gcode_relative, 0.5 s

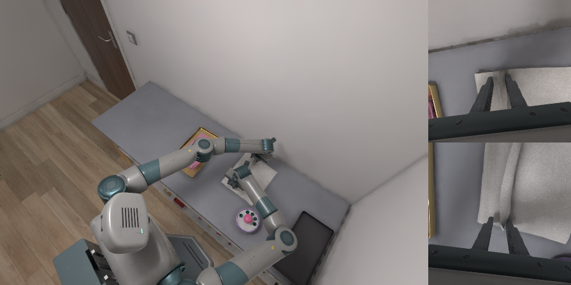R 584 61 38, 3 24 -97, 19 -95 -23, 31. L 817 99 36, 12 27 -96, 21 -95 -24, 31. Base. Camera 168 -297 1283, 35 44 -83, 76 -65 -1

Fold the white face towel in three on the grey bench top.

T1 G91 G1 X2.2 Y-14.0 Z-2.0 A-6.0 B-1.3 C-0.3 S56.7
T2 G91 G1 X3.1 Y-15.4 Z-0.6 A-5.9 B-1.0 C-0.9 S56.7
